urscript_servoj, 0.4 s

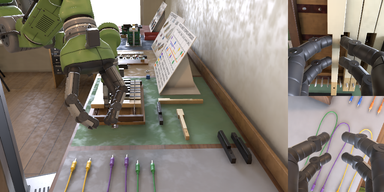R joints 60 -28 89 58 135 109 -108, 286 -652 260, 9 -52 -85, -99 -17 0, 17, tips 19 -16 147, 18 16 146, -18 16 146, -18 -16 147. L joints -51 12 27 63 134 129 81, 378 -173 56, 0 0 -100, 25 97 0, 8, tips 18 12 146, 18 -12 147, -18 -13 147, -18 11 147. Torso joints 762. Base. Camera 250 -1051 486, 25 87 -42, 96 -28 0
servoj([1.0558, -0.4808, 1.5612, 1.0196, 2.3503, 1.9057, -1.8869]) # right
rq_move(221) # right
set_thumb([0.019, -0.016, 0.147]) # right
set_index([0.018, 0.016, 0.146]) # right
set_middle([-0.018, 0.016, 0.146]) # right
set_ring([-0.018, -0.016, 0.147]) # right
servoj([-0.8920, 0.2053, 0.4786, 1.1075, 2.3355, 2.2500, 1.4063]) # left
rq_move(238) # left
set_thumb([0.018, 0.012, 0.146]) # left
set_index([0.018, -0.012, 0.147]) # left
set_middle([-0.018, -0.013, 0.147]) # left
set_ring([-0.018, 0.011, 0.147]) # left
set_torso([0.762])
set_base([0.000, 0.000, 0.0000])

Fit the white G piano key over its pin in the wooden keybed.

set_thumb([0.019, -0.017, 0.147]) # right
set_index([0.018, 0.016, 0.147]) # right
set_ring([-0.018, -0.016, 0.146]) # right
rq_move(228) # left
set_thumb([0.018, 0.014, 0.145]) # left
set_index([0.018, -0.015, 0.146]) # left
set_middle([-0.018, -0.015, 0.146]) # left
set_ring([-0.018, 0.013, 0.146]) # left
set_base([0.000, 0.000, 0.0001])
